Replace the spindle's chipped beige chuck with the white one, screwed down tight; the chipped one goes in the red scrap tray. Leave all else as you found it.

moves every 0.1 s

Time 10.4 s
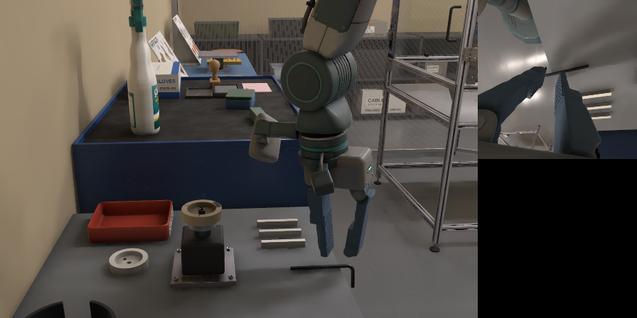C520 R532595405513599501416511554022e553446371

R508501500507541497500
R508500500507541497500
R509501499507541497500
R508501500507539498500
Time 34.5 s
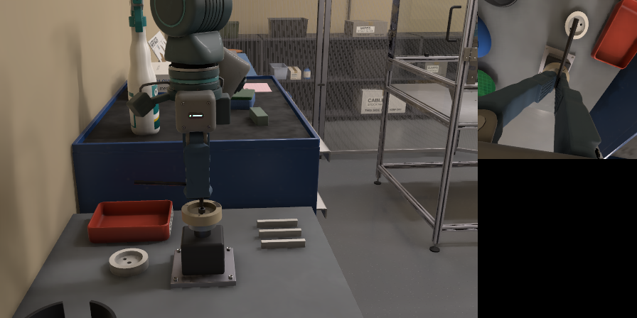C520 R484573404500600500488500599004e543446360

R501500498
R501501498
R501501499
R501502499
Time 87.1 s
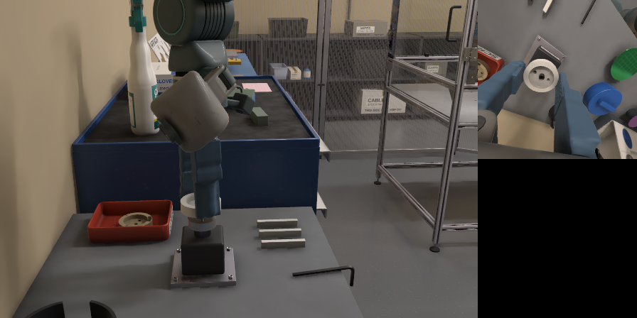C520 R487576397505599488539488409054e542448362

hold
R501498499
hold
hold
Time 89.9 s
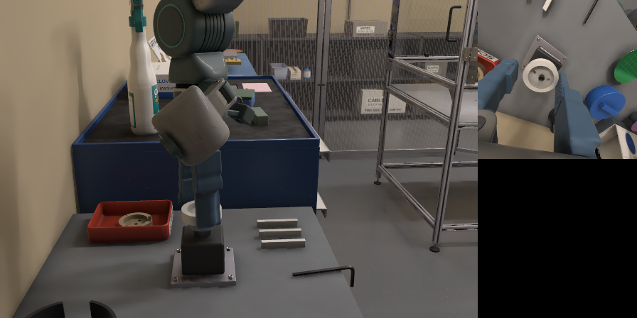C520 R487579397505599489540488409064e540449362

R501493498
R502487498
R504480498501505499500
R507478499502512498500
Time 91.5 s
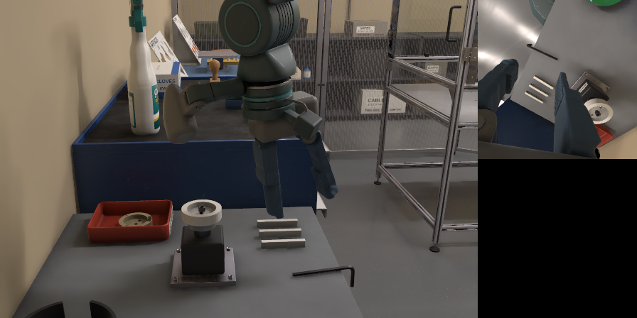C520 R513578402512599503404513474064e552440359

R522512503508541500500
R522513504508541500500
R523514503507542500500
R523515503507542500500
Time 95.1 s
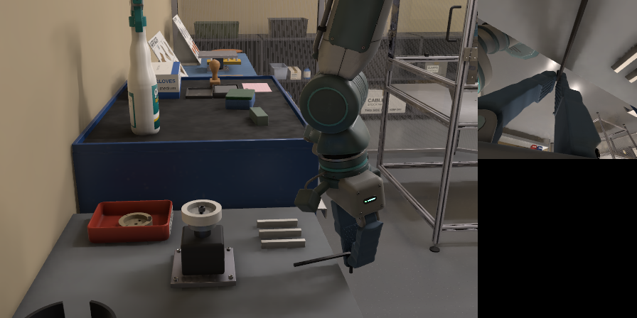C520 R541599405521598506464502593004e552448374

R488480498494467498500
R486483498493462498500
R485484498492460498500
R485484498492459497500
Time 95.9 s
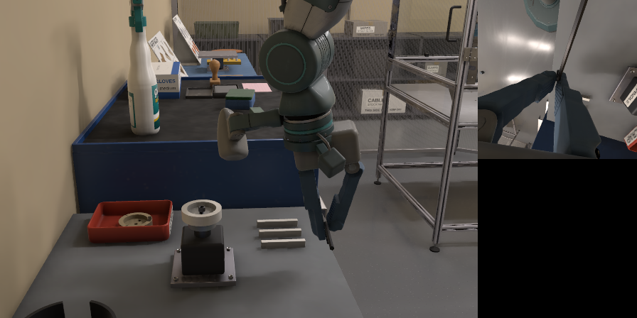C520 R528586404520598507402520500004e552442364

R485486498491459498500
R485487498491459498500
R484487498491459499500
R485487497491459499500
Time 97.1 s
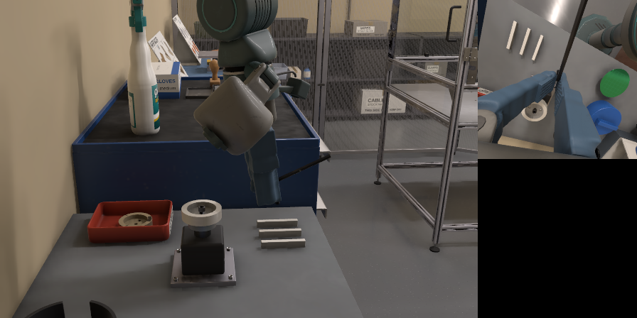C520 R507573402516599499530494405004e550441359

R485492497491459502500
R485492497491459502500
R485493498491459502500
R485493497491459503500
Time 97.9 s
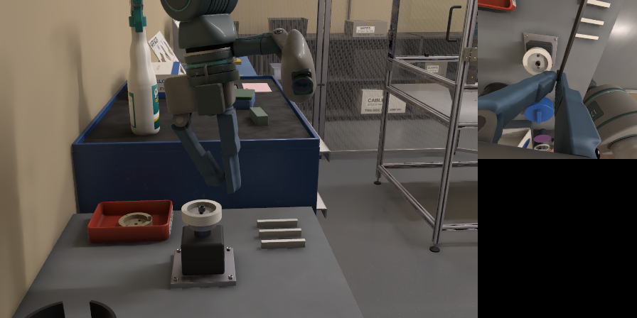C520 R493568400513599489599487498004e545445361

R485494497491460507500
R486495496492462506500
R489496497494470505500
R493496498496479504500
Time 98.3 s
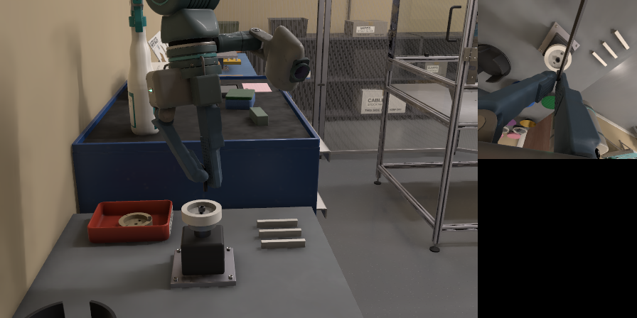C520 R488567399512598484588497547004e543447362

R497498499498490503500
R500499499
hold
hold
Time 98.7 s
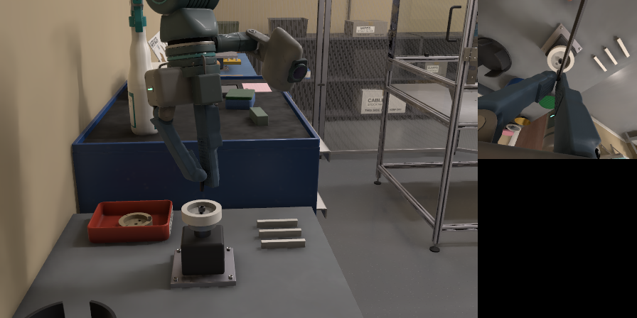C520 R487567399511598483586500552004e542447362

R500506502500502500500
R498513504500504500500
R498514504
R500508501501501500500
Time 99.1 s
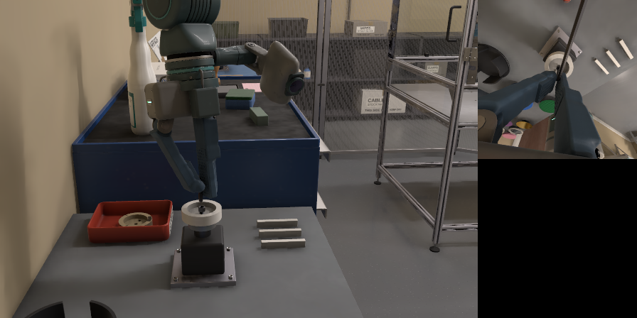C520 R486572401510598482587499549004e540450365

R501503499
hold
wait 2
R501499499
R501500500
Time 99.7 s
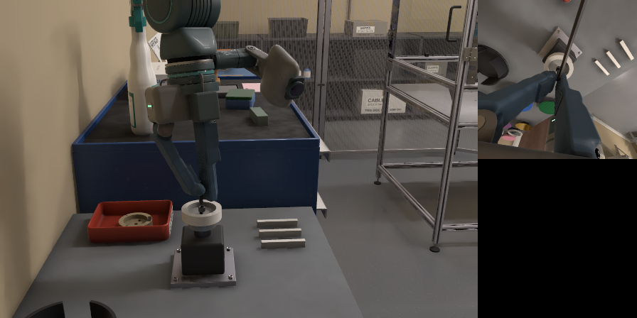C520 R486572401510598483587499549004e540450365

R501502500
R500502499
R500502499
R501502499
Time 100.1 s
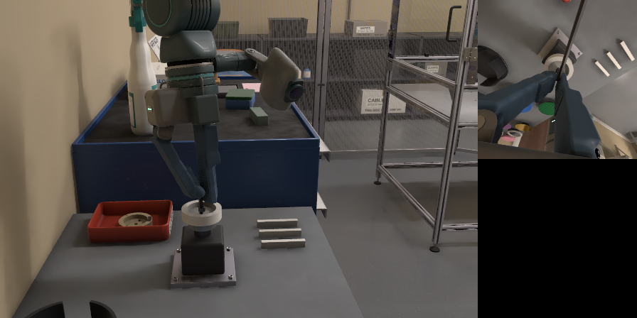C520 R486573401510598483587499549004e540451365

R501503499
hold
hold
R501498498
R501494498
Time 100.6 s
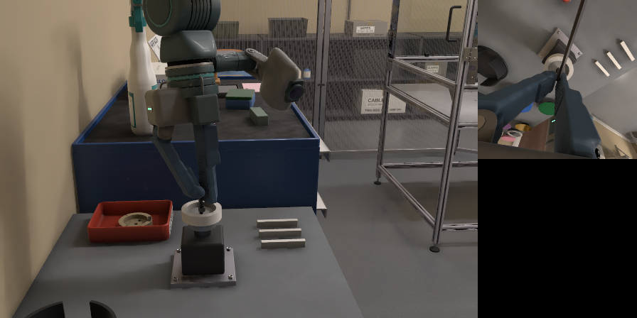C520 R486573401510598483587499549004e540451365

R502494498
R502496498
hold
hold
R501500498
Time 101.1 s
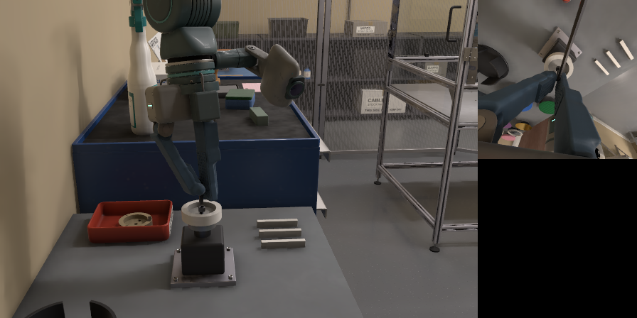C520 R486572401510598483587499549004e540450365

R501501498
R500501499
R500502499
R501502499
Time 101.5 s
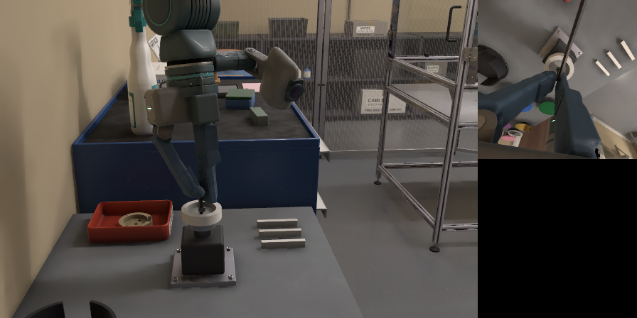C520 R486573401510598483587499549004e540451365

R501503499
hold
hold
hold
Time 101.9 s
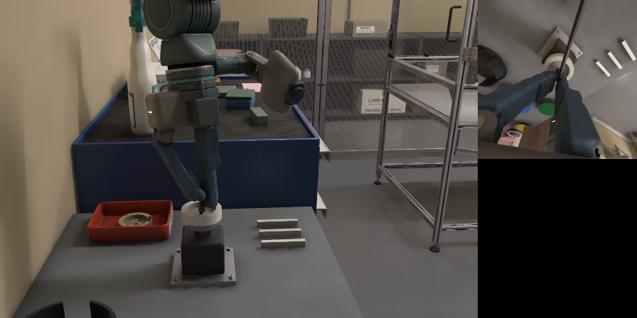C520 R487574401511598483587499549004e539451365

R500499499500500500518
hold
hold
hold
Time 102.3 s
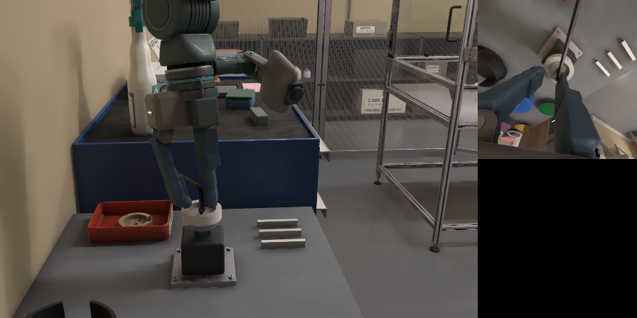C520 R486574401511598483587499549024e539452366

R501499498
hold
R501499499500500501500
R501498501501499501500
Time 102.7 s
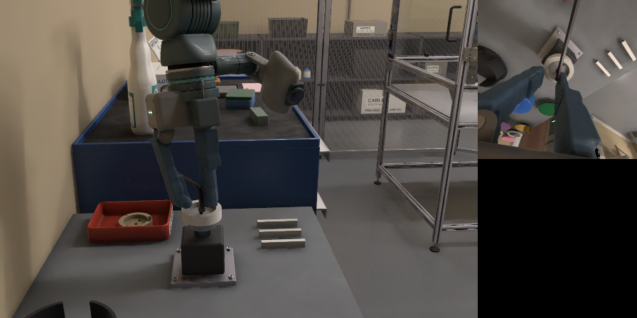C520 R487574401510598483587499549024e539451365

R500497504502499502500
R498498507503498502500
R497498508504497503500
R496498505504497502500
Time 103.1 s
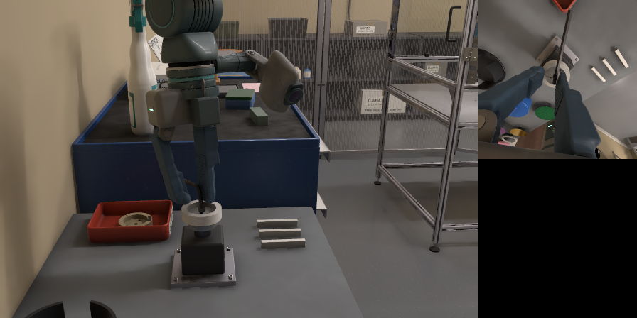C520 R485574404507599488586500552024e540451365

R498498501
R499499499
hold
R501499499500500501500
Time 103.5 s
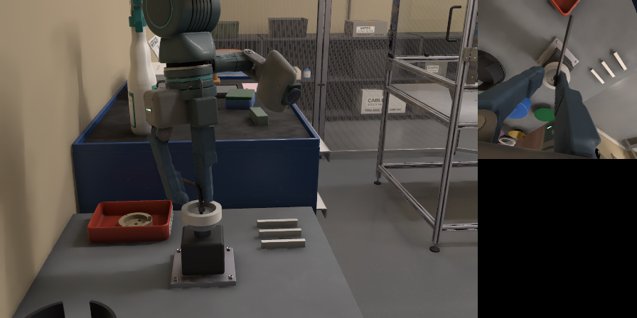C520 R485574405508599489585499552024e540451365

R501498499
hold
hold
hold
R501499499500500500476
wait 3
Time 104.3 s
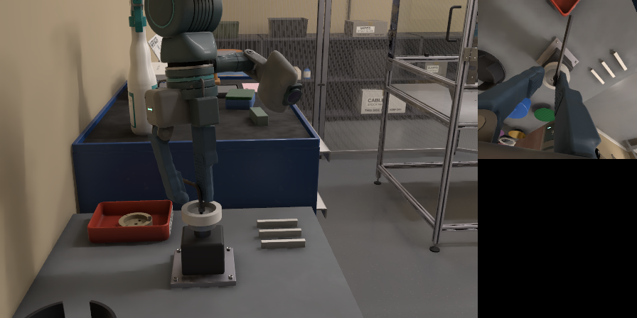C520 R485574405507599489585500552024e540451365

hold
hold
hold
hold
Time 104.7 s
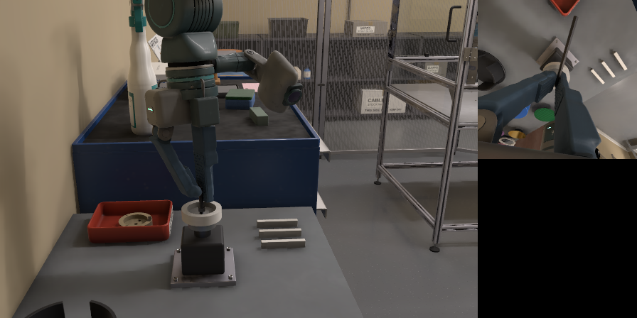C520 R485574405507599489585500552004e540451365

R500498499
hold
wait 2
R501498498505501503500
R501499498510506506500
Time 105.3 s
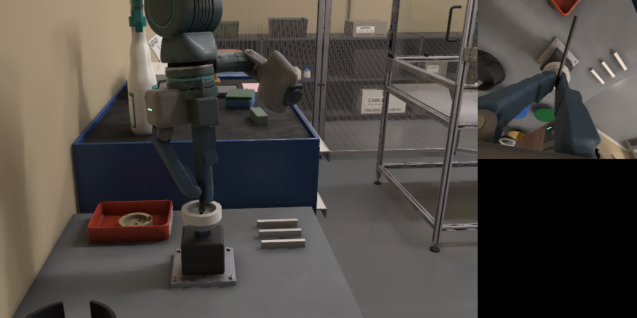C520 R485574404506599491585500552004e541450364

R502498498510521505500
R503498498505538502500
R503499498501550501500
R502499497500555500500
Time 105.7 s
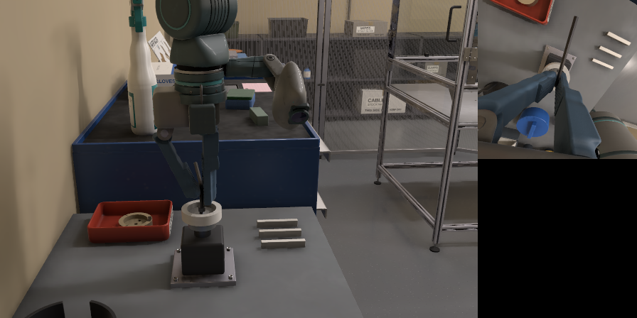C520 R485574404500600501600500505004e543446361

R502499497500557500500
R502499497499557501500
R501499497499557501500
R501499497500557501500
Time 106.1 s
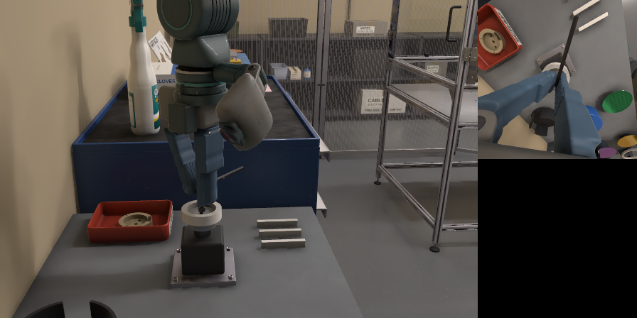C520 R486574403500600500570500429004e543446360

R501499497500556501500
R500499497500556501500
R500499497500557501500
R499499497500557501500
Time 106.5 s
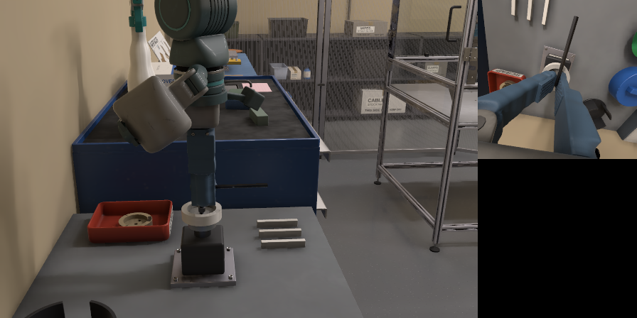C520 R486574403501600500493500400004e543446360

R499499498500557501500
R499499498500557501500
R499499498501557501500
R499499499501556501500
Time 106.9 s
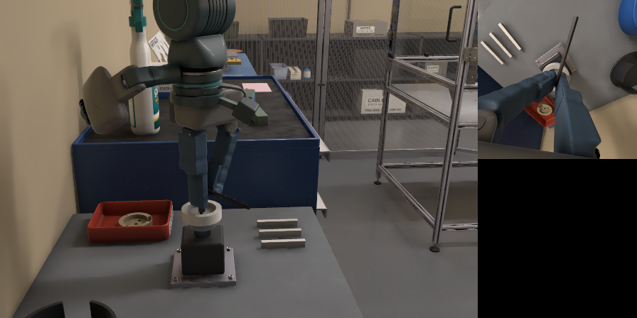C520 R485574402500600500421500439004e543446360

R499499499500557500500
R499499500500557500500
R500499500500557501500
R500499500501557501500
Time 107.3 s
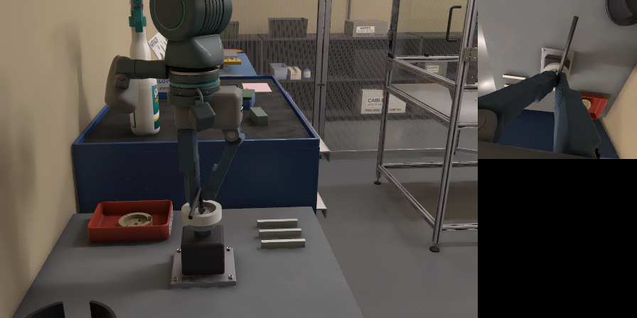C520 R484574402500600500402500518004e543446360

R500499501501557500500
R500499501500557500500
R501499501500557500500
R501499501500557500500
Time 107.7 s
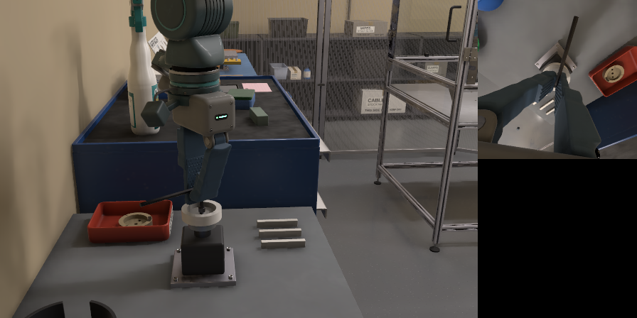C520 R484574403500600500449500586004e542446361

R502499501500557500500
R502499500500556500500
R502499500500548500500
R502498499500537500500
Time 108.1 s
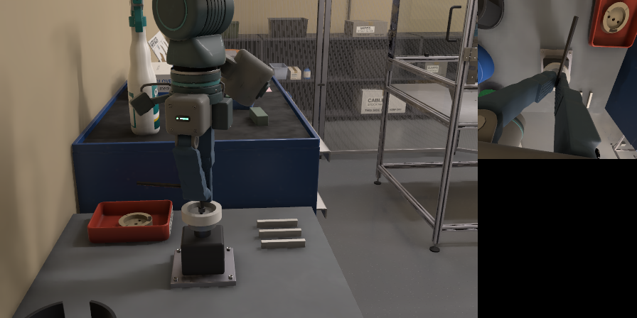C520 R484574404500600500525500597004e543446361

R502498499500521500500
hold
hold
hold
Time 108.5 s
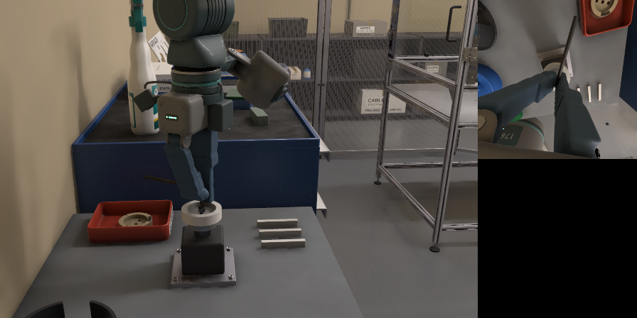C520 R484574404500600500543500590004e543446361

R501494498500491500500
R500490498500480500500
R500490498500467500500
R500494498500456499500
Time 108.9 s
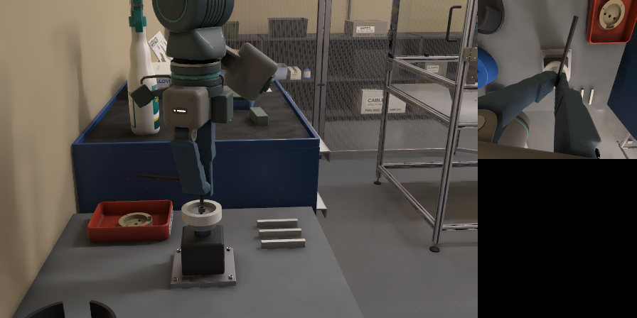C520 R484572404500600500516500599004e544445360

R499497498501449500500
R499497497501447500500
R501497497500447500500
R501498497500447500500
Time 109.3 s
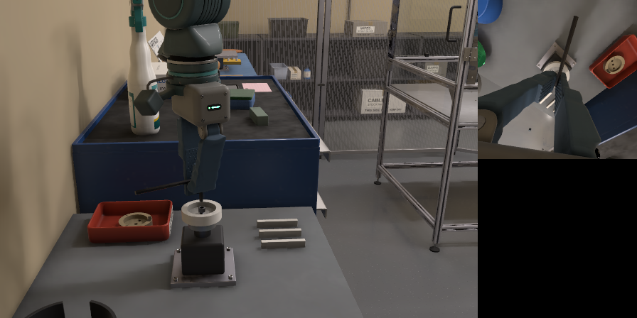C520 R484571403501600500443500582004e543445359

R501498497500446501500
R502498497500446500500
R503497497500446500500
R502498498500446500500
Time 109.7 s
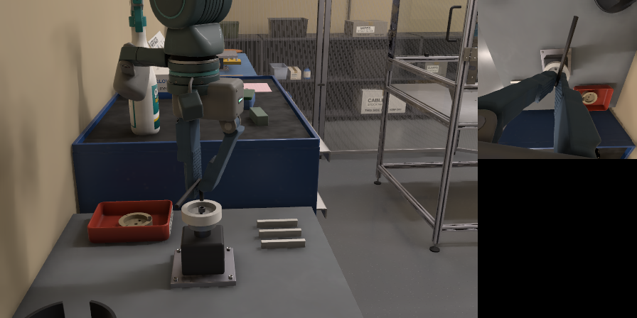C520 R484571402500600500401500516004e544445359

R502497498500446500500
R503498498500447500500
R503498499499447500500
R503498499499446499500
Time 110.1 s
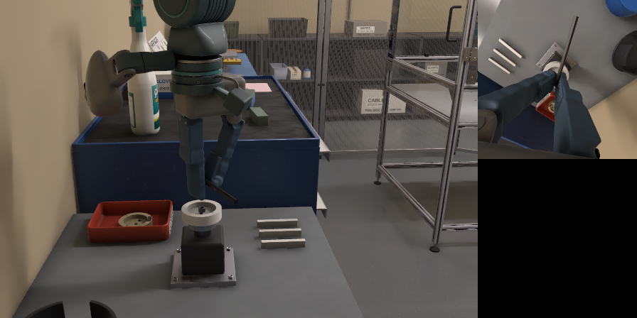C520 R485571402500600500419500441004e545444359

R502498500500446499500
R502499500500446500500
R503499500500446500500
R503499500500447500500
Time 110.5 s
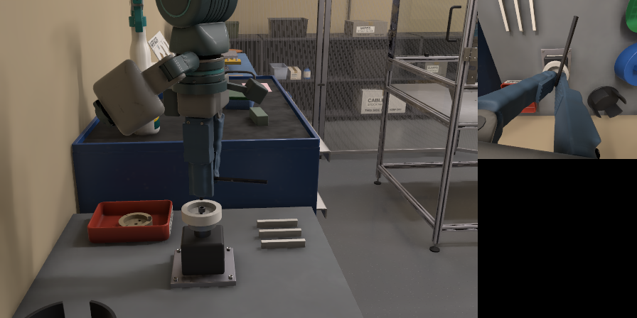C520 R486571403500600500487500401004e545444359

R502499500500447499500
R501499500500446499500
R500499501500446499500
R501499501500446499500
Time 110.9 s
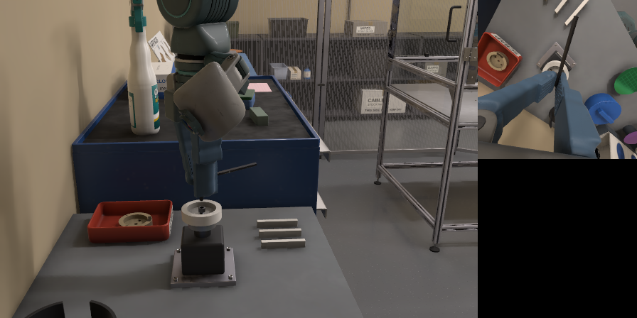C520 R486571403500600500562500421004e545444359

R501499501500446500500
R500499501501447500500
R500500500501450500500
R499501499501455499500
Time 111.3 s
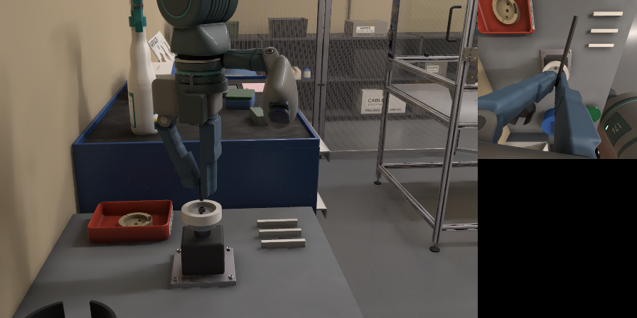C520 R486571404500600500599500487004e545445360

R500502499500470499500
R501503499500487500500
R501502500
R501500499501499500500
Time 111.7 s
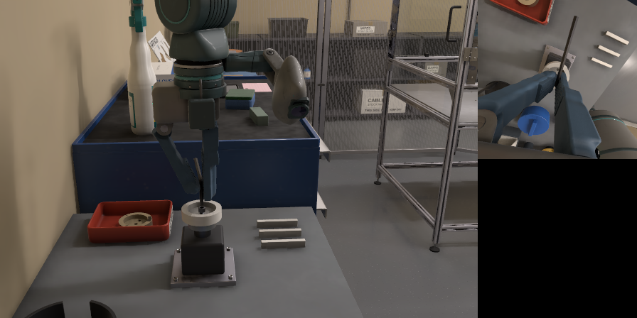C520 R485573404500600500599500515004e544445360

R501499499500499500500
hold
hold
hold
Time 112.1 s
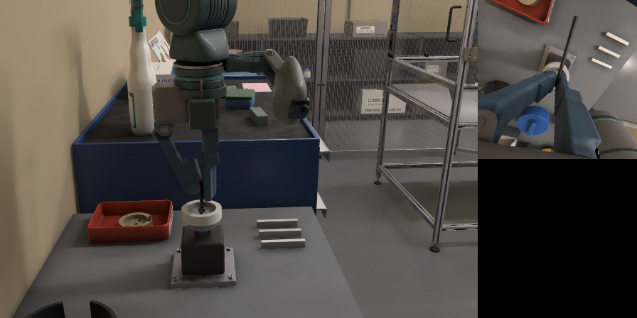C520 R485573404500600500599500516004e544446360

R500499498
R500500499
R501502499
R501503499
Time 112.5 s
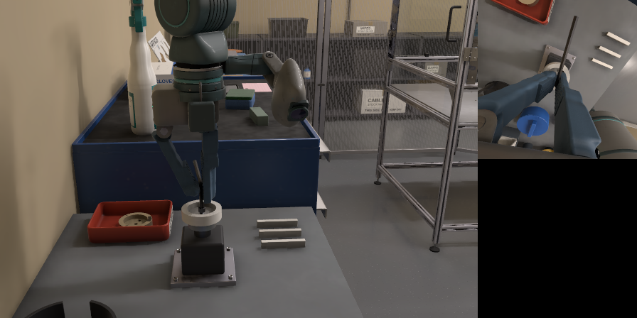C520 R485574404500600500599500516004e543446361

R501502499
R501501499
hold
hold
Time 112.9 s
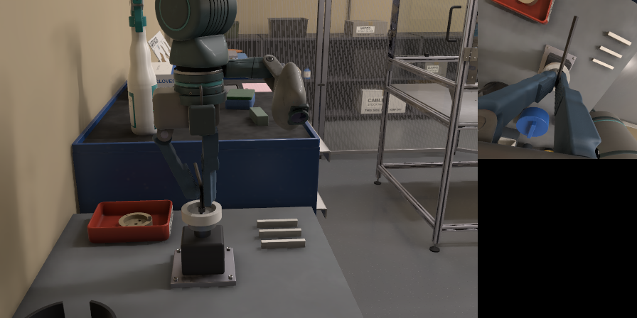C520 R485575404500600500599500516004e543446361

R501499498500517500500
R502499498500535500500
R502499498501547501500
R502499497500551501500
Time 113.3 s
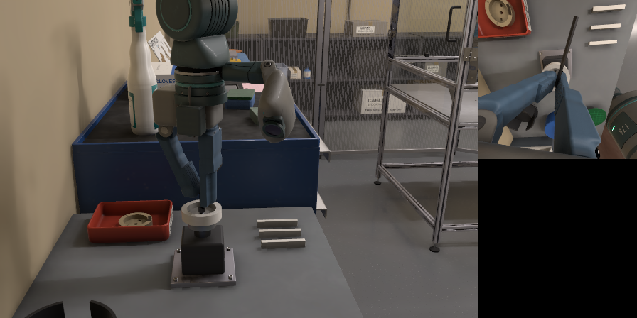C520 R486575404500600501593500463004e543446361

R502499497500553501500
R502499497499553500500
R501499497499553501500
R501499497500553501500
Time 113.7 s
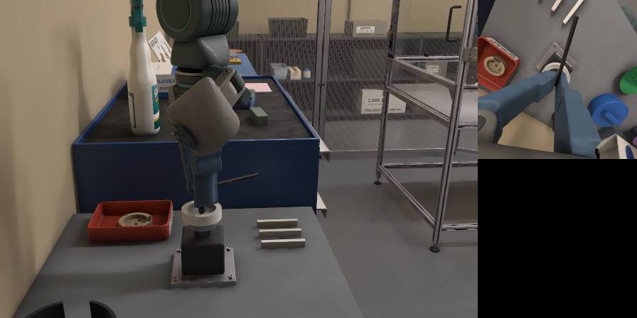C520 R486575403500600500540500408004e543446360

R501499497500553501500
R500499497500553500500
R500499497500553500500
R500499497500553501500
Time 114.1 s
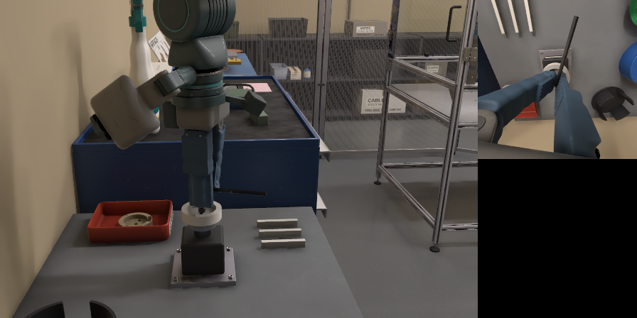C520 R485575402501600500463501407004e543446360

R500499498500554501500
R499499498500554501500
R499499499500553500500
R499499499500553500500
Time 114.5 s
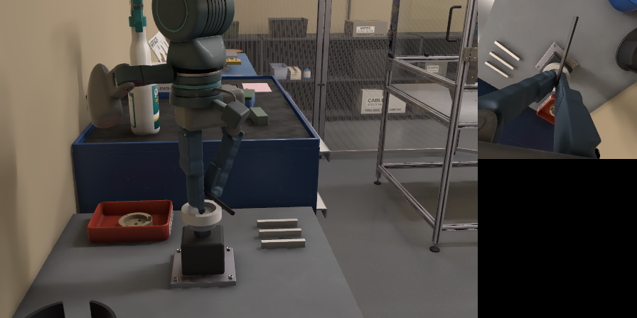C520 R484575402501600500408500461004e543446360

R499499499500554501500
R500499500501554501500
R500499500500554500500
R500499500500554500500
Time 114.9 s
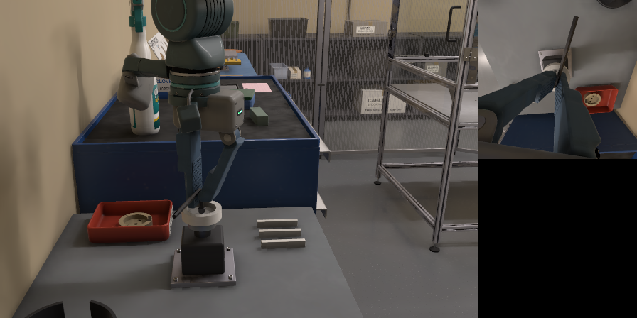C520 R484575403500600499408500539004e542446360

R500499500500554500500
R501499500500553500500
R501499500500553500500
R501499500500554500500
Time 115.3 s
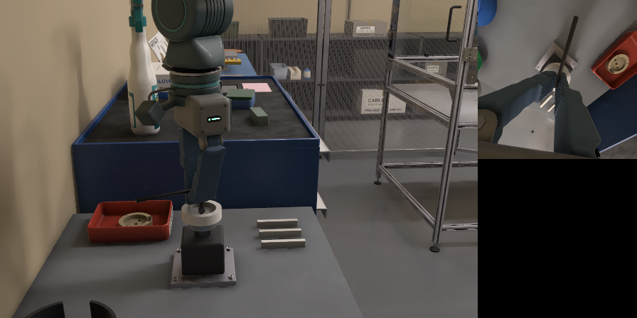C520 R484575403500600500464500593004e542446361

R502499500500554500500
R502499500500552500500
R502499500500544500500
R502499500500534500500
